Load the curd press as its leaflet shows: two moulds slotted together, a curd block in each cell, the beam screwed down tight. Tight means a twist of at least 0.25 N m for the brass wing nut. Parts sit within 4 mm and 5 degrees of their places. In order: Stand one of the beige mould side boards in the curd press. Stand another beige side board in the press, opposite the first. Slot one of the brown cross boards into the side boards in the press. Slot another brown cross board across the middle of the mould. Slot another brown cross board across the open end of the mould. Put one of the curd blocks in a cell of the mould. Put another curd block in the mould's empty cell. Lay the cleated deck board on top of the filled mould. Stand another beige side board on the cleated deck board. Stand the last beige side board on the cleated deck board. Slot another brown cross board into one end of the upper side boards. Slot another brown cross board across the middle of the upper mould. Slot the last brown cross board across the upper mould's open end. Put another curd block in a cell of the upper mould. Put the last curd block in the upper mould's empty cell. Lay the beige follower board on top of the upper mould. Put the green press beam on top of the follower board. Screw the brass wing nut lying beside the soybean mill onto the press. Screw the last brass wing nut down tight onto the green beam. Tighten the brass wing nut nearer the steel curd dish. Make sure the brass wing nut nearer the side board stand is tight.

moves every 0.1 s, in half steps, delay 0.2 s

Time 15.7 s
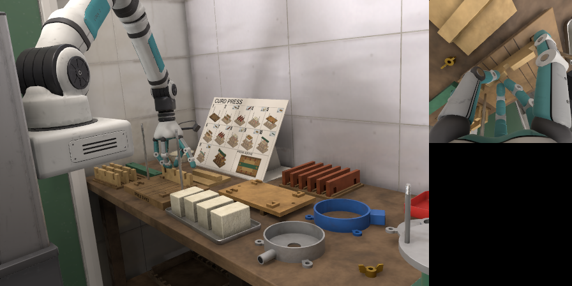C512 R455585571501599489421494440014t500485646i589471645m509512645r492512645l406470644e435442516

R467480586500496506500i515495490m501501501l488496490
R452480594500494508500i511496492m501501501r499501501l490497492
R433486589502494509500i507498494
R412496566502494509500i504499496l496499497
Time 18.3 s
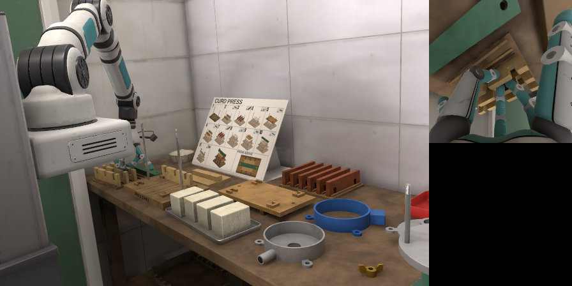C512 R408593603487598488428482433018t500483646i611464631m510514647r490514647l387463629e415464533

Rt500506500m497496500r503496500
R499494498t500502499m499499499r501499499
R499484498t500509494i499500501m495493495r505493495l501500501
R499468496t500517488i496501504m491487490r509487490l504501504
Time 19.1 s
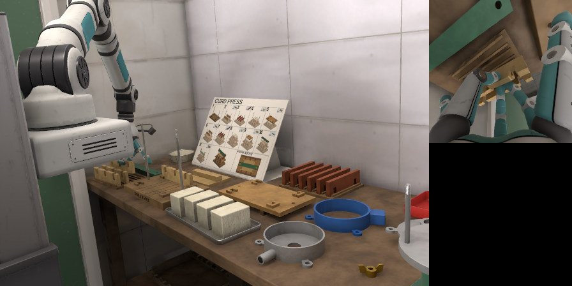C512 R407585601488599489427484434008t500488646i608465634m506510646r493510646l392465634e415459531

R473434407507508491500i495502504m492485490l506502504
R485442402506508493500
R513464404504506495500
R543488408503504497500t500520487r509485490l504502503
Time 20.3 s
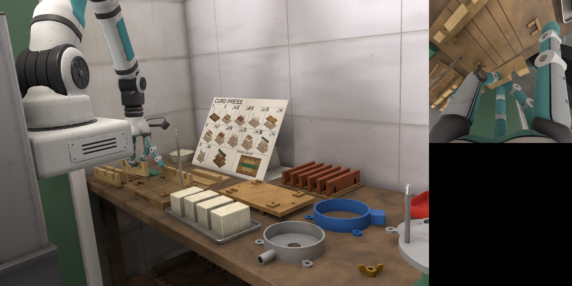C512 R432577551494600496421493439008t500488646i600467640m506510646r494510646l409470645e423428502

R536524471
R517520486
R506510495
R501502498
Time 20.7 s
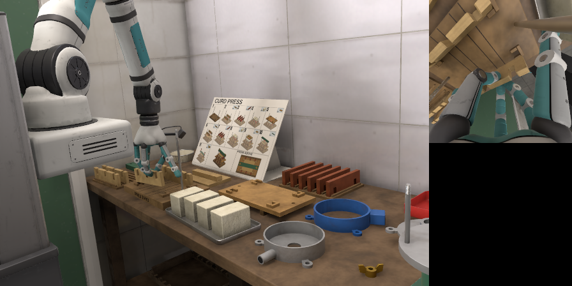C512 R442583544494600496421493439008t500488646i600467640m506510646r494510646l410471645e431429502

hold
Rm494484490r507485490l501500500
R501498498
R501498498502500501500
R501498498504500501500
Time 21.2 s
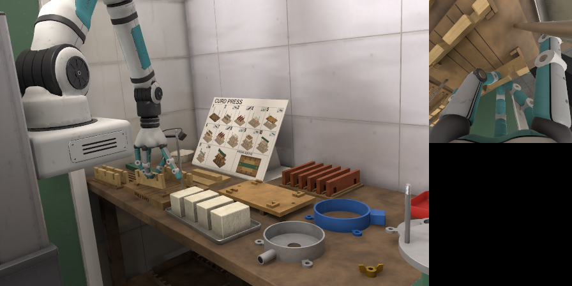C512 R443584543495600496421493439008t500487646i600467640m506510646r494509646l411471645e432430503

R501500496505502504500
R501500496507500504500
R501500496509500507500
R501502496510500507500t500521486r506484490
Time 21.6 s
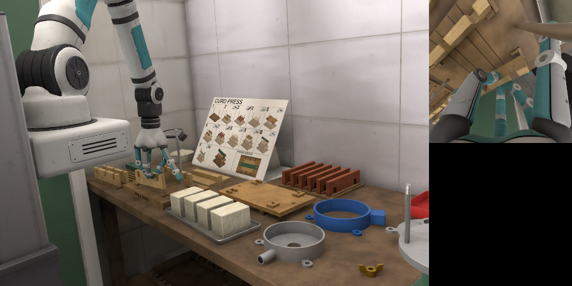C512 R443585543493600499421494439008t500487646i600467640m507509645r494509646l411471645e432430503

R502502499511500505500
R502500499507500504500
R501500498
hold
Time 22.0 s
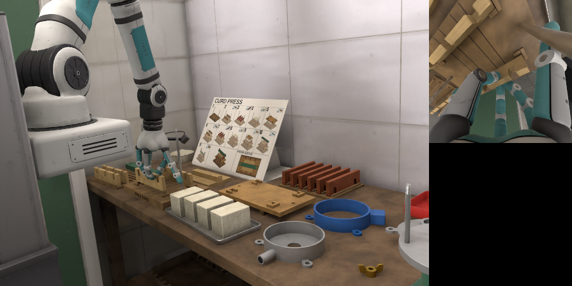C512 R443585544489599506421495439008t500487646i600467640m506509645r493509646l411471645e434430502

R498500499
hold
hold
hold
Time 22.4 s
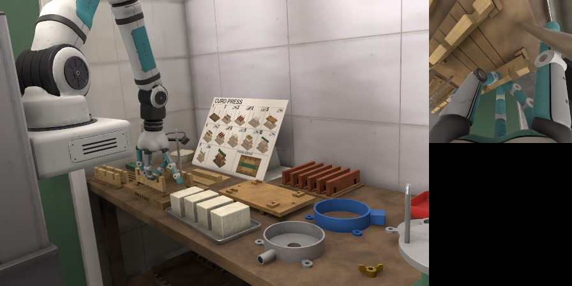C512 R443586544488599506421494439008t500487646i600467640m506509645r493509646l411471645e435430502

R501480496
R501462496m495484490r505484489
R499446496
R499434498
R498428499
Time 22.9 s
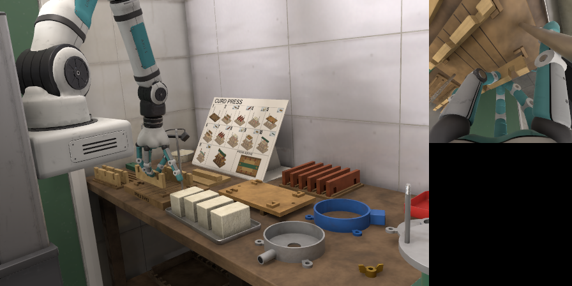C512 R443582544488599506421495439008t500487646i600467640m507509645r493509646l411471645e434428499

R501428498
R501428498
R501428498
R500428500
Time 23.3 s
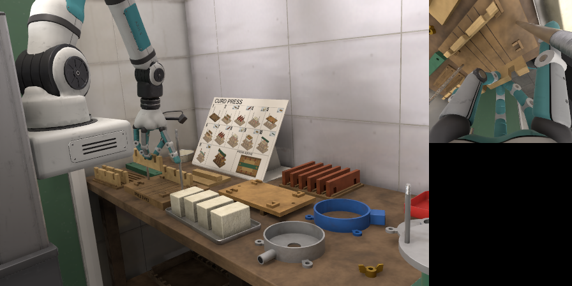C512 R443567544489599506421495439007t500487646i600467640m506509645r493509645l411471645e429421487

R501428502
R502428507m496484491r505484491
R502428513
R507430521498500499500
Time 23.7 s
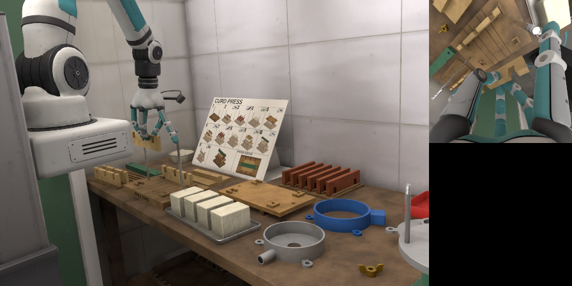C512 R443552544489599506421495439007t500487646i600467640m506509645r493509645l411471645e424416475

R510434532
R511448547
R515466563501500498500
R517492571
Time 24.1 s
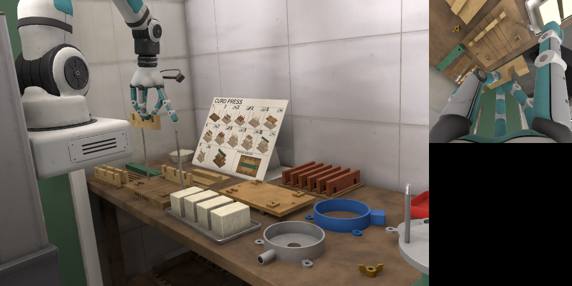C512 R444537549489599506421495439007t500487646i600467640m507509645r493509646l411471645e421414469

R519516572499500498500
R519532570
R518542568501500498500
R515548565
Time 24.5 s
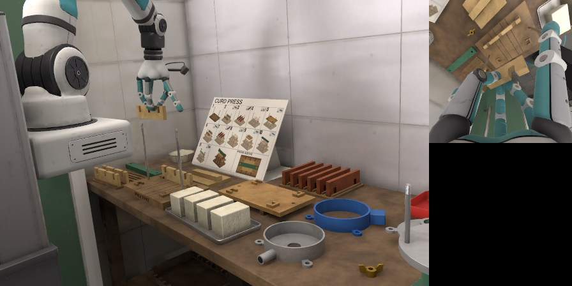C512 R448534564490599505421495439007t500487646i600467640m507509645r493509646l411471645e425418480

R515552563m497484491r504483490
R516554561501500498500
R514556560
R514556560501500496500
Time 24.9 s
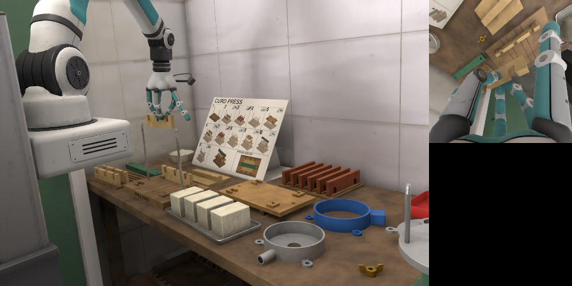C512 R452545579491600504421495439007t500487646i600467640m507509645r493509646l411471645e430426497

R516554561
R516554561
R516556559
R514556558501500498500
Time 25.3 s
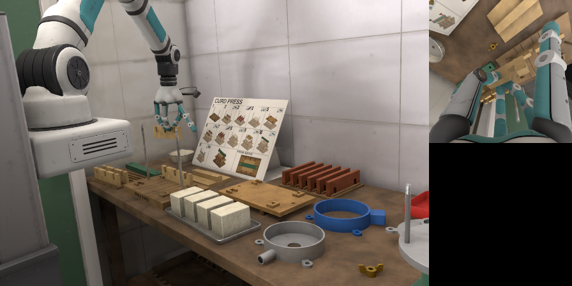C512 R455556592493600503421496439008t500487646i600467640m507509645r493509646l411471645e434437511

R514556560501500496500
R513556556
R511556547
R508556531
